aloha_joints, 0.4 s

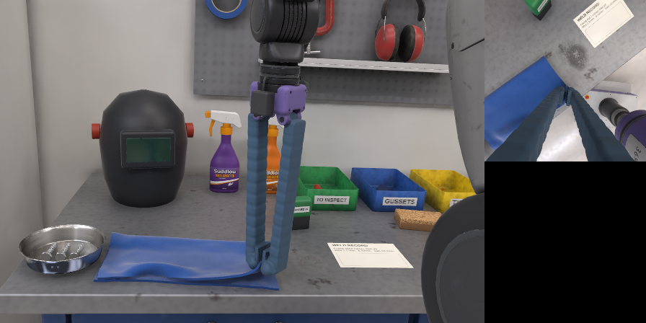R joints 30 19 129 0 32 -119, 457 -244 48, -1 0 -100, -100 1 1, 3. Torso joints 164. Camera 30 349 435, 61 -74 -28, -76 -65 5
[0.521, 0.340, 2.256, 0.003, 0.553, -2.085, 0.02, 0.164]

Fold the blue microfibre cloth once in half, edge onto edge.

[0.522, 0.340, 2.254, 0.002, 0.555, -2.086, 0.13, 0.164]
